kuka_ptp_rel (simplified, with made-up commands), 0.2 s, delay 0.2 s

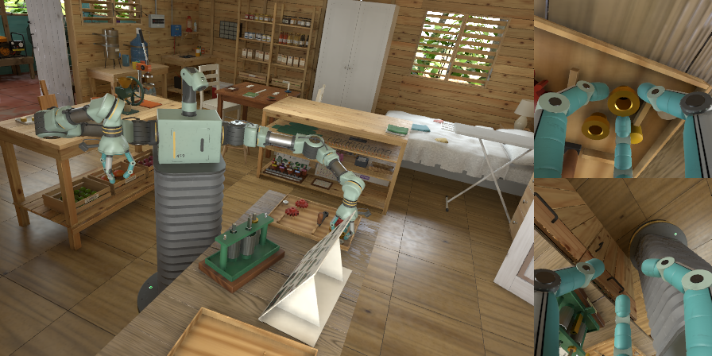R joints 115 54 -83 110 -121 142 22, 409 -282 329, 0 0 -100, -96 29 0, 46, tips 0 -31 147, 27 16 147, -27 15 146. L joints 90 69 -112 58 -103 86 -29, 452 638 28, 0 0 -100, 99 16 0, 37, tips 0 26 147, 22 -13 147, -24 -14 146. Torso joints 425. Base. Camera 1612 -158 910, -85 30 -43, 28 95 10

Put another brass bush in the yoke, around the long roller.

R: GRIP(45.8)
L: GRIP(16.2)
L: SET_thumb({thumb_x 0.0, thumb_y 1.1, thumb_z 0.1})
L: SET_index({index_x 1.9, index_y -1.4, index_z -0.1})
L: SET_middle({middle_x 1.6, middle_y 0.8, middle_z 0.0})
